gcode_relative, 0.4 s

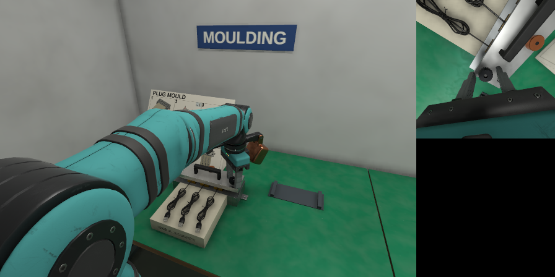R 477 -140 883, 0 0 -100, 90 44 0, 46. Base. Camera -141 -118 1382, 87 8 -48, 8 -100 -3

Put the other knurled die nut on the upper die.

G91 G1 X-0.2 Y0.1 Z30.1 A-0.2 B-0.1 C13.4 S46.1
